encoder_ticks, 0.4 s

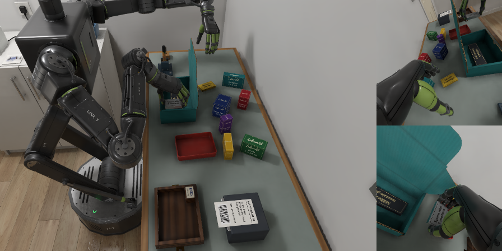R joints 55 44 -54 141 38 -108 72, 397 -148 155, 8 0 -100, 100 -2 8, 57, tips 15 10 124, 21 82 125, 4 82 125, -13 82 122, -28 90 109. L joints 81 37 -68 55 114 -87 -50, 564 217 172, -24 -11 -97, -32 95 -3, 90, tips 15 6 125, 21 -99 126, 4 -99 125, -13 -100 122, -27 -96 106. Torso joints 430. Base. Camera 369 -892 789, 8 69 -72, 99 -11 1
2676,2546,1435,3654,2477,824,2867,57,15,10,124,21,82,125,4,82,125,-13,82,122,-28,90,109,2971,2473,1270,2668,3347,1059,1482,90,15,6,125,21,-99,126,4,-99,125,-13,-100,122,-27,-96,106,430,0,0,2048

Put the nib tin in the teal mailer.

2803,2408,1234,3565,2462,822,3000,43,15,24,123,21,76,125,4,78,124,-13,80,122,-27,90,109,2970,2474,1271,2670,3347,1060,1483,90,15,6,125,21,-99,126,4,-99,125,-13,-100,122,-28,-100,104,430,0,0,2048
